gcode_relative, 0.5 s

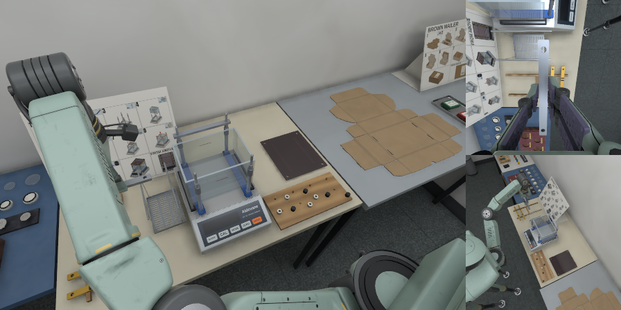R 707 268 1105, 0 0 -100, -97 26 0, 14. Base. Camera 325 251 1542, 50 -41 -76, -62 -79 1

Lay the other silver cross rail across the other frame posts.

G91 G1 X-41.4 Y-119.6 Z8.1 A0.0 B0.0 C0.0 S0.4
